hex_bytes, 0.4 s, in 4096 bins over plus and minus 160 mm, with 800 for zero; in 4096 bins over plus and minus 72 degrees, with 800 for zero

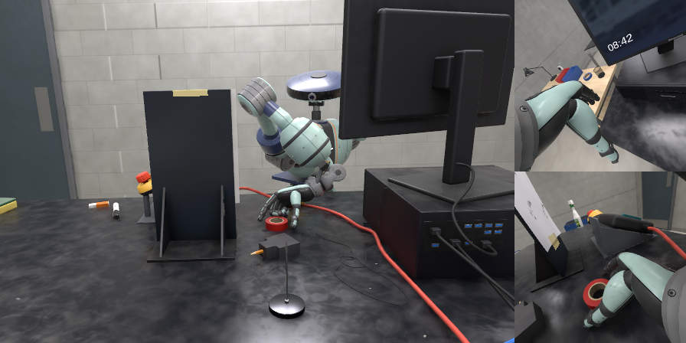R 45 383 980, -41 64 -65, -85 0 53, 61, tips 15 -5 125, 15 98 125, 6 44 75, -10 40 67. L 523 56 1258, 0 100 0, -72 0 69, 96, tips 15 12 123, 21 -106 124, 4 -106 125, -13 -107 122. Camera 400, -1 24 97, 100 2 0

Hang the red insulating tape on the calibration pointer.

80080080080080080084B802883804800762804800800800800800800800800800800800800000800800800800800800800800800800800800
